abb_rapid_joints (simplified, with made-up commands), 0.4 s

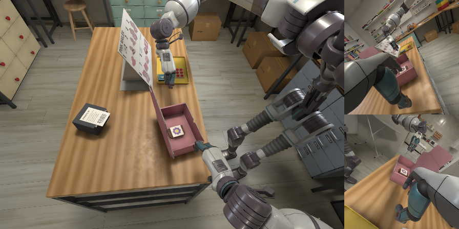R joints 115 77 -105 113 -61 54 117, 567 -320 930, 0 3 -100, 11 99 3, 36, tips 22 19 142, 23 97 143, 8 54 93. L joints 61 59 -41 119 104 -62 -47, 555 146 950, 1 -26 -97, -4 96 -26, 95, tips 21 0 153, 30 -116 155, 6 -116 154. Torso joints 460. Base. Camera 774 295 1574, -21 -52 -83, -96 29 6
T_ROB_R: MoveAbsJ [115.2,76.9,-104.5,112.7,-61.0,53.6,117.5], v10, fine, tool0;
T_ROB_R: g_MoveTo 36.3;
T_ROB_R: Set_thumb [22.5,19.1,141.8];
T_ROB_R: Set_index [22.7,97.3,143.1];
T_ROB_R: Set_middle [8.2,54.3,93.0];
T_ROB_L: MoveAbsJ [61.2,59.1,-41.2,118.9,103.9,-62.0,-47.0], v10, fine, tool0;
T_ROB_L: g_MoveTo 95.2;
T_ROB_L: Set_thumb [21.0,-0.4,153.4];
T_ROB_L: Set_index [29.7,-115.9,154.5];
T_ROB_L: Set_middle [5.7,-116.0,154.2];
Set_torso [459.9];
Set_base [0.0,0.0,0.0];

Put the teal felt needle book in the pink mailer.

T_ROB_R: MoveAbsJ [111.4,82.3,-103.6,107.4,-57.9,55.6,108.5], v300, fine, tool0;
T_ROB_R: g_MoveTo 36.1;
T_ROB_R: Set_thumb [21.8,18.8,141.6];
T_ROB_R: Set_index [22.5,97.8,143.0];
T_ROB_R: Set_middle [8.0,53.9,92.9];
T_ROB_L: MoveAbsJ [61.3,59.0,-41.3,118.8,103.9,-62.1,-46.9], v10, fine, tool0;
T_ROB_L: g_MoveTo 95.0;
T_ROB_L: Set_thumb [21.0,-0.5,153.5];
T_ROB_L: Set_middle [5.7,-115.9,154.2];
